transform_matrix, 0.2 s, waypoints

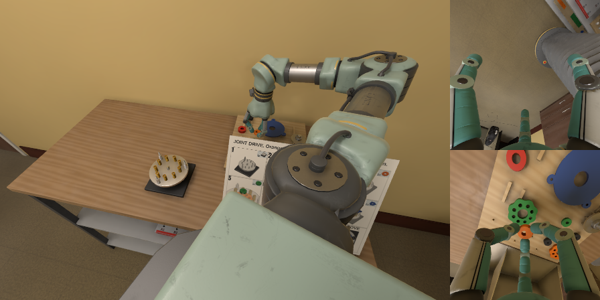R 251 -609 120, 0 -1 -100, -95 -30 0, 22, tips 0 -19 147, 17 9 146, -17 10 146. L 346 291 384, 0 0 -100, 0 -100 0, 142, tips 0 82 147, 71 -41 147, -71 -41 147. Base. Head -58 48. Camera 65 -68 627, 35 -57 -74, -85 -53 0
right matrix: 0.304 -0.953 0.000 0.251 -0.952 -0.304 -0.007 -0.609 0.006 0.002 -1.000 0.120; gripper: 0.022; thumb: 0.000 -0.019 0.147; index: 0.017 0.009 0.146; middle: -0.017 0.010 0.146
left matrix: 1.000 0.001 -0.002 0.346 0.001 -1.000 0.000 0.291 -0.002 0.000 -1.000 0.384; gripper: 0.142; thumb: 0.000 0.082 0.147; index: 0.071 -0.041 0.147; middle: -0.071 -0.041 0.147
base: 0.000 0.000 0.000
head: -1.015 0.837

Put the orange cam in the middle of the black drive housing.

right matrix: 0.186 -0.983 -0.003 0.295 -0.983 -0.186 0.003 -0.549 -0.004 0.002 -1.000 0.120; gripper: 0.007; thumb: 0.000 -0.013 0.145; index: 0.010 0.006 0.143; middle: -0.011 0.007 0.143
left matrix: 1.000 0.001 -0.001 0.346 0.001 -1.000 -0.002 0.291 -0.001 0.002 -1.000 0.384
head: -1.013 0.837
